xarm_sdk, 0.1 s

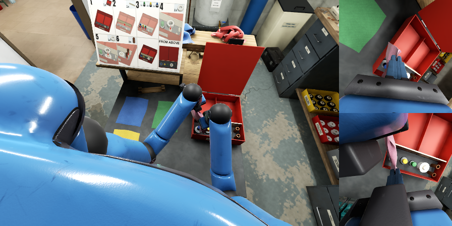R 439 -4 186, 25 9 -96, 70 -70 12, 3. L 514 77 186, 36 -9 -93, 67 -66 33, 3. Base. Head 26 60. Camera 90 29 825, 45 22 -87, 44 -90 0
right.set_servo_cartesian([439.3, -3.8, 186.3, 173.0, -14.1, 46.6])
right.set_gripper_position(24)
left.set_servo_cartesian([514.4, 76.8, 185.8, 160.5, -10.5, 49.2])
left.set_gripper_position(27)
base.move(0.0, 0.0, 0.0)
head.move(25.9, 60.1)

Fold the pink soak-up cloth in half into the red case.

right.set_servo_cartesian([457.1, -2.9, 186.7, 177.3, -14.8, 38.1])
right.set_gripper_position(38)
left.set_servo_cartesian([541.8, 66.9, 186.8, 161.9, -11.5, 41.7])
left.set_gripper_position(29)
base.move(-0.1, 0.1, 0.0)
head.move(25.7, 60.2)
